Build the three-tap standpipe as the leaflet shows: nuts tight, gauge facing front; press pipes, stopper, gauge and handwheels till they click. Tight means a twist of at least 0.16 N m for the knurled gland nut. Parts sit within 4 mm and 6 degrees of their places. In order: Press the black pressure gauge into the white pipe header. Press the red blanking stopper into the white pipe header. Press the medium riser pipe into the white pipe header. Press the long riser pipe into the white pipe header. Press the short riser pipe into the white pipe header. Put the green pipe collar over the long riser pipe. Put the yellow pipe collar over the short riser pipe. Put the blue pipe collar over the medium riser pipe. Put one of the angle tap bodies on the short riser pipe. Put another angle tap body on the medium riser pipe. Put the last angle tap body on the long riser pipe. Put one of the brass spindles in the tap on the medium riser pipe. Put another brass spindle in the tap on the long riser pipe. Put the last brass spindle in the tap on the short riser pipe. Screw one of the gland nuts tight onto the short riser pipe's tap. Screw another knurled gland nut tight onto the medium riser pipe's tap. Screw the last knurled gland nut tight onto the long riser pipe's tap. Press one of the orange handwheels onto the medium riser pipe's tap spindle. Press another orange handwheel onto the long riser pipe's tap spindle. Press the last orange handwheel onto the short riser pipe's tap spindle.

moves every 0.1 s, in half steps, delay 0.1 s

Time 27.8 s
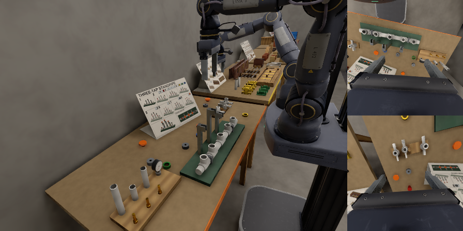C526 R573586583500600500435500424110e642507552 L530545432501600500454500411109e593488383

L407536468
L412552470501502503500
L426568475501504503500
L437578478
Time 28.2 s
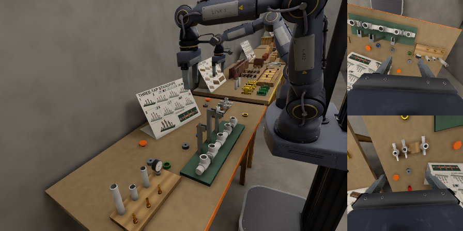C526 R573586583500600500435500424110e642507552 L511554426501600500453501412072e582490390

L441588480499504502500
L443590481499504502500
L442590483500508500500
L442586483500510500500
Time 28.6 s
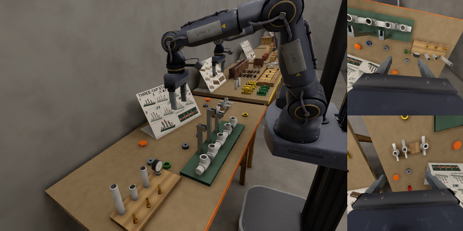C526 R573586583500600500435500424110e642507552 L498572422501600500451500413072e571494394

L441586484501514503500
L441588484501514503500
L444588482501512503500
L448590479
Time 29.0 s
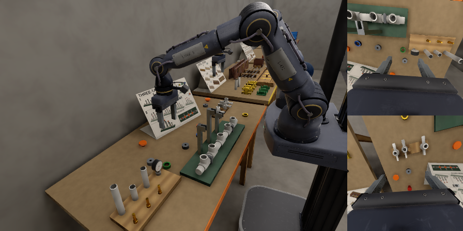C526 R573586583500600500435500424110e642507552 L485590419501600500443501418072e558503397

L450588475499500502500
L451590474500496500500
L454592475500494500500
L460592481499494502500
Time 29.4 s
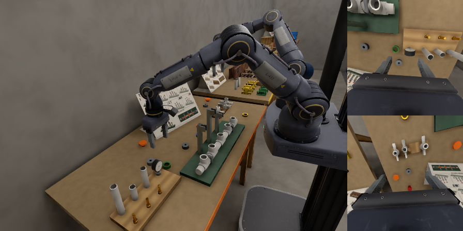C526 R573586583500600500435500424110e642507552 L475609414501600500443501418072e545515398

L474578489
L488558497501498503500
L497528501
L502508501
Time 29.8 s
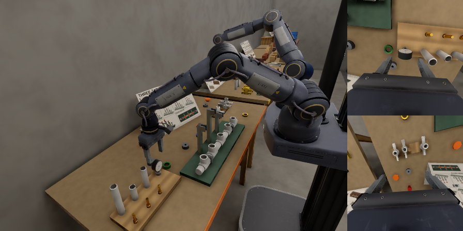C526 R572586583500600500435500424110e642507552 L470624412500600500445500416072e537526399

L502498501
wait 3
L503496499
hold
L503496499
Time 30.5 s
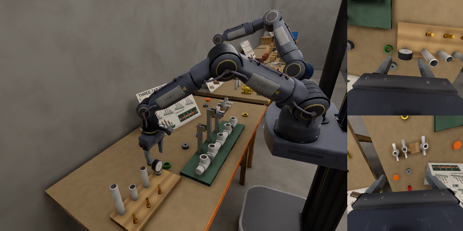C526 R573586583500600500435500424110e642507552 L470625412500600500445500416072e537527399

hold
hold
hold
L503518499
L504538497
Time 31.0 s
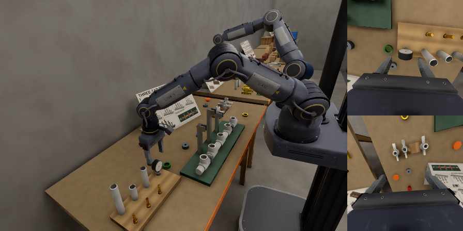C526 R573586583500600500435500424110e642507552 L470625412500600500445500416072e537527399

L506554496
L504554495
L504546497
L503532499500500500500
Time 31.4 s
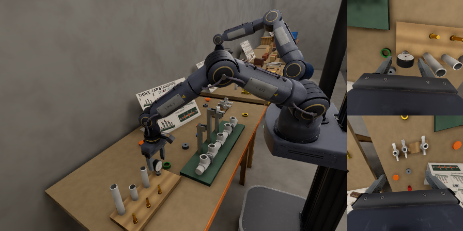C526 R573586583500600500435500424110e642507552 L470635412500600500445500416072e535532399

L502516501
hold
hold
L503498499500500500468
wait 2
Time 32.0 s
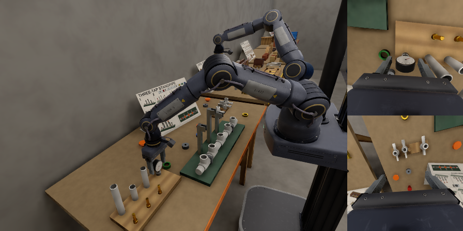C526 R573586583500600500435500424110e642507552 L470639412500600500445500416072e533534400

hold
hold
hold
hold
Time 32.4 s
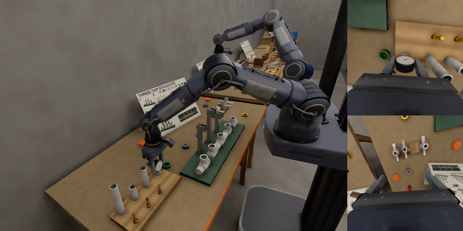C526 R573586583500600500435500424110e642507552 L470639412500600500445500416051e533534400

hold
L501472498
L503444499
L509412504
L518400513
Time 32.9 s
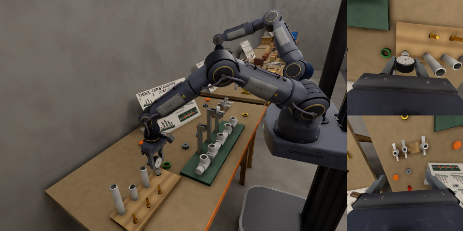C526 R572586583500600500435500424110e642507552 L470632412500600500445500416051e535531399

L528396529
L539408544
L552416557
L562422564
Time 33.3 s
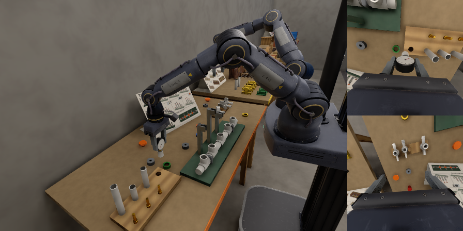C526 R573586583500600500435500424110e642507552 L477612419500600500445500416051e543518400

L568430571
L569438572
L571444573
L572448575
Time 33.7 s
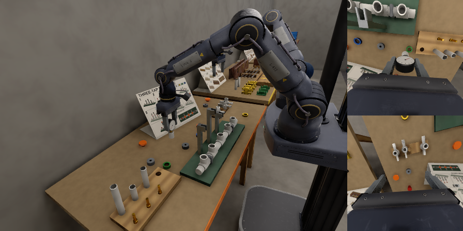C526 R573586583500600500435500424110e642507552 L490598433500600500445500416051e553506403

L569452576
L569452576500502500500
L572452575
L574456572500502500500
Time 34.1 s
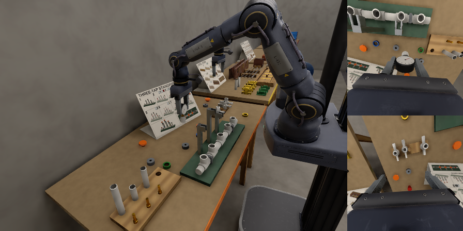C526 R573586583500600500435500424110e642507552 L505588449500600500445500417051e562498406

L578458574501504498500
L577458575501506498500
L579462574501506498500
L584466574500506500500
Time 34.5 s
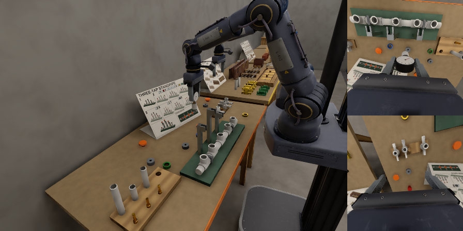C526 R573586583500600500435500424110e642507552 L520580465500600500442500418051e569494409

L591480569500506500500
L594494564500506500500
L593512559
L596524558503500499500
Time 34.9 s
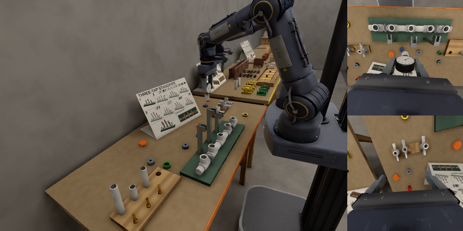C526 R573586583500600500435500424110e642507552 L539577479500600500439500421051e574492414

L595534556503496499500
L595538551500494500500
R502498496 L591546547500494500500
L586554542500494500500
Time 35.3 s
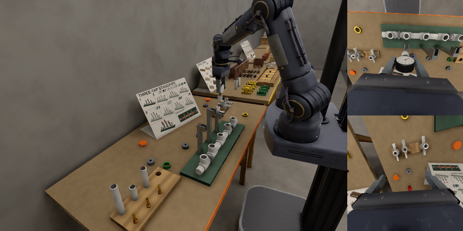C526 R573586584500600500435500424110e642507552 L558584490500600499441499419051e578492421

L579566539503494499500
L567576535503496499500
L552590526500496500500
L534596517
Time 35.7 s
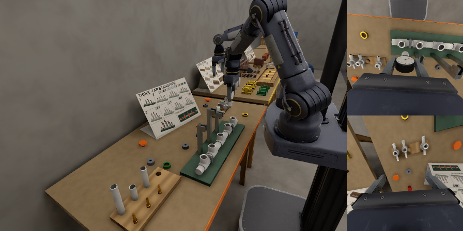C526 R573586583500600500435500424110e642507552 L573599499500600500444500417051e580494433

L519586507
L508562502503500499500
L504532497
L502512496
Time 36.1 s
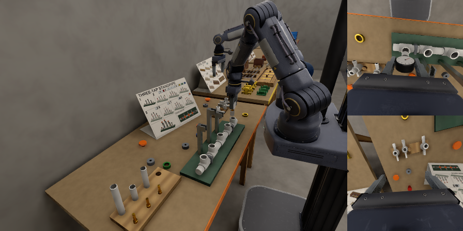C526 R573586583500600500435500424110e642507552 L577615501500600500445500416051e580500445

hold
hold
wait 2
L500498496
hold
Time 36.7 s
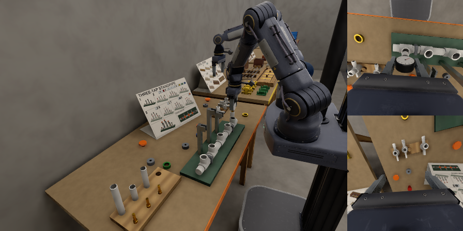C526 R573586583500600500435500424110e642507552 L577616501500600500445500416051e580500446

hold
hold
L502500496
L503502495
L504504493
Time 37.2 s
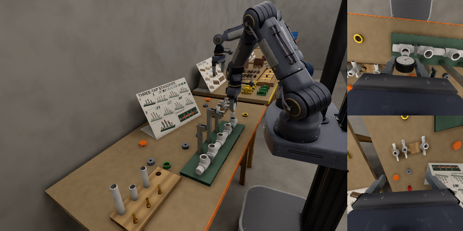C526 R573586583500600500435500424110e642507552 L577616500500600500445500416051e580500446

L505504494
L504506495501500498500
L504508495
L502510496
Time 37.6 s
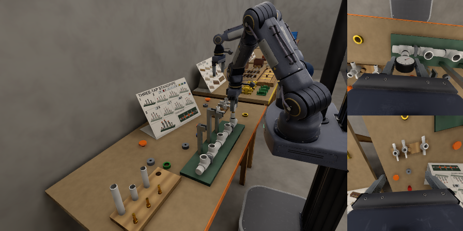C526 R573586583500600500435500424110e642507552 L578617500501600500445501416051e580501446

L502510496
L501508498
L502510496
L501510498
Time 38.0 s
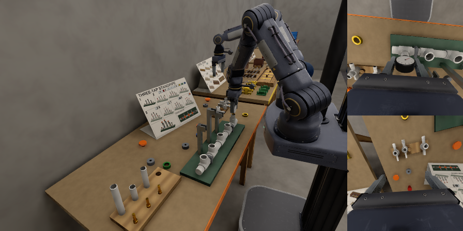C526 R573586583500600500435500424110e642507552 L578620500501600500445501416051e579502448

L502510496
L501510498
L502510496
L502510496
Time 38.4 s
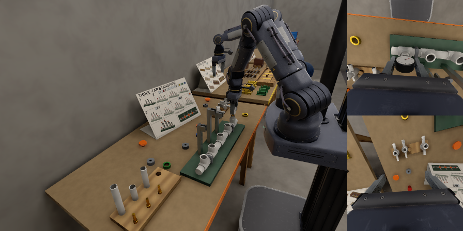C526 R573586583500600500435500424110e642507552 L578622500501600500445501416051e579503449

L502510496
L504510497
L504510497
L503510499
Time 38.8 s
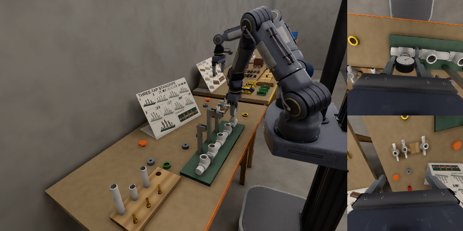C526 R573586583500600500435500424110e642507552 L578624499501600501445501416051e579504451

L504514497
L501498498500500500500
hold
L504498497
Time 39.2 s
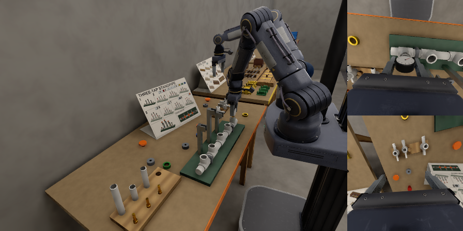C526 R573587583500600500435500424110e642507552 L578624500501600501445501416051e579504451

hold
hold
hold
L501498498
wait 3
L501498498500500500517
hold
hold
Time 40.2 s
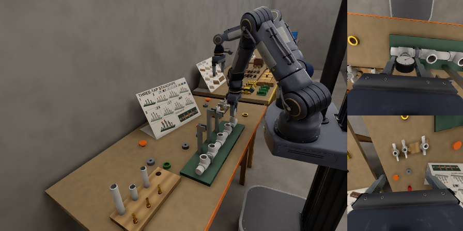C526 R573586583500600500435500424110e642507552 L578624500501600501445501416051e579504451

hold
hold
hold
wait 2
R479496512502500501460 L502476496
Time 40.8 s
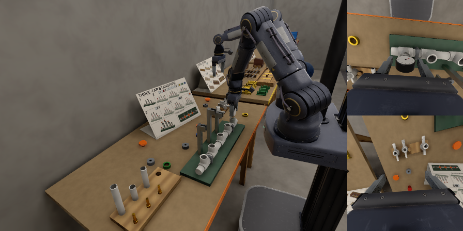C526 R573586583500600500435500424110e642507552 L578624500501600501445501416068e579504451

R454498531503502504460 L502452496
R433510545505506507460 L498428495
R424524556512508512500 L494416486
R424540556518512518460 L477414464497498501500
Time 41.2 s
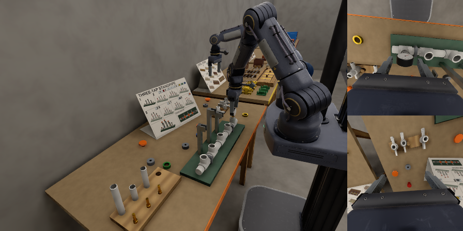C526 R565587589498600501433500425108e635512555 L578616499501600501445501416068e580500445

R426552551523516522467 L461420443497496501500
R431558546524518523500 L448432425500494500500
R428560547526518524500 L440442417500492500500
R427560549528518525500 L434456416500490500500
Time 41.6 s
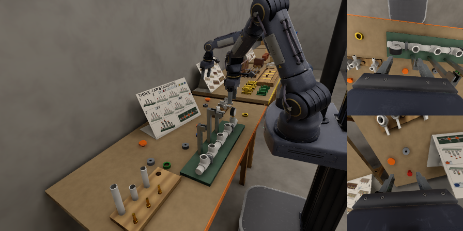C526 R549597601486598516426500433060e626520557 L570599490500600500447500415068e580492428

R429562550529518523500e451548505 L431464424500488500500
R436562549528516520500e447552499 L426472424500484500500
R441562547528516520500e442552492 L422476422498482499500
R446564542530516521500 L417480419497480501500
